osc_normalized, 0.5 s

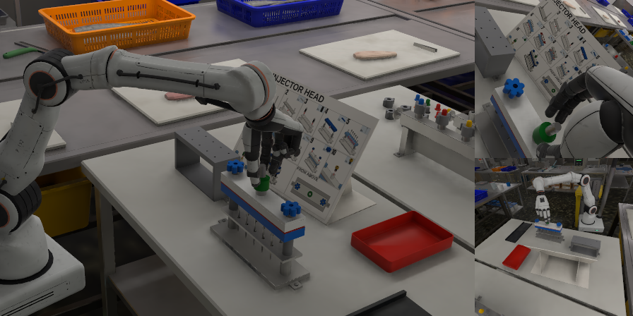R 477 -408 1072, 1 1 -100, 94 33 1, 45, tips 21 34 176, 33 100 178, 9 100 178, -14 57 93, -30 55 84. Base. Camera -518 -1332 1811, 62 63 -46, 72 -69 4

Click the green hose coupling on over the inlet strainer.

[0.000, 0.004, -0.092, 0.000, 0.000, 0.000, 0.34, 0.000, 0.000, 0.000, 0.000, 0.000, 0.000, 0.000, 0.000, 0.000, 0.000, 0.000, 0.000, 0.000, 0.000, 0.000, 0.000, 0.000, 0.000]
